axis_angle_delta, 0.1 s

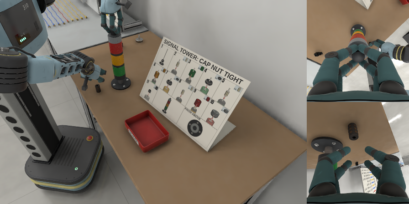R 338 44 88, -12 62 -77, -99 0 15, 30, tips 18 -23 131, 19 23 131, -19 23 131, -19 -23 131. L 437 110 295, 0 0 -100, -22 -98 0, 0, tips 19 7 129, 19 -7 130, -19 -7 129, -19 9 130. Base. Camera 724 -711 691, -10 71 -70, 99 14 0

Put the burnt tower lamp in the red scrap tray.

right position: -0.1 0.1 -0.4; rotation: -0.12 -0.43 0.89 12.6; gripper: 3.0; thumb: 0.0 0.0 0.0; index: 0.0 0.0 0.0; middle: 0.0 0.0 0.0; ring: 0.0 0.0 0.0
left position: -0.1 0.0 0.0; rotation: 0.00 -0.01 -1.00 37.0; thumb: -0.1 -0.6 -0.3; index: 0.0 1.2 -0.6; middle: 0.0 1.1 -0.6; ring: 0.0 -1.2 -0.6
base: 0.0 0.0 0.0
